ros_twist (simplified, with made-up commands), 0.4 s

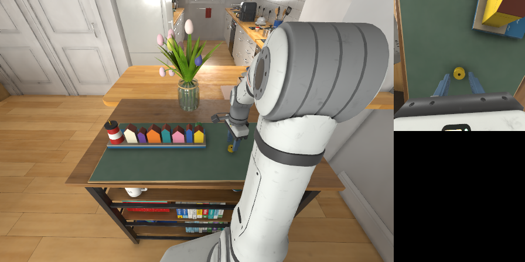R 432 -142 48, 0 0 -100, 100 0 0, 44. Base. Head -15 42. Camera 4 128 553, 72 -19 -67, -26 -97 0

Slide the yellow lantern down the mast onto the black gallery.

twist: {linear: {x: 0.000, y: 0.000, z: -0.046}, angular: {x: 0.00, y: 0.00, z: 0.00}}
gripper: {position: 0.021}
cmd_vel: {linear: {x: 0.000, y: 0.000}, angular: {z: 0.000}}
head: {pan: 0.00, tilt: 0.00}
